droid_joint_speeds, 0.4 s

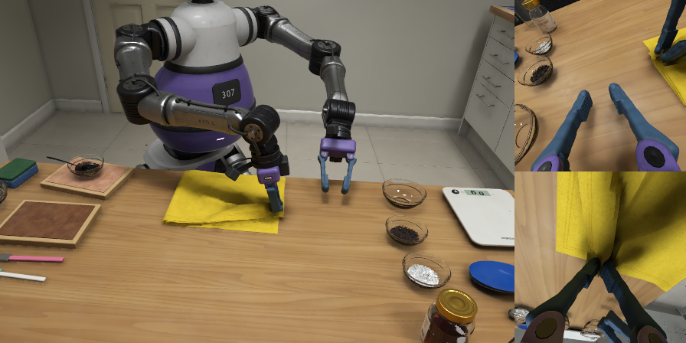R joints 80 28 -77 55 82 -81 -22, 673 -245 777, 14 15 -98, -73 68 0, 3. L joints 82 -1 -95 43 -84 26 -11, 729 -99 797, 54 -62 -57, -75 -66 -1, 30. Torso joints 82. Camera 1231 -802 1356, -64 56 -53, 65 76 2

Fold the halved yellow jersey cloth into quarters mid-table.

[-0.02, 0.02, 0.00, 0.06, -0.01, 0.01, 0.04, 1.00, 0.00, 0.00, 0.00, 0.00, 0.00, 0.00, 0.00, 0.70, 0.000]
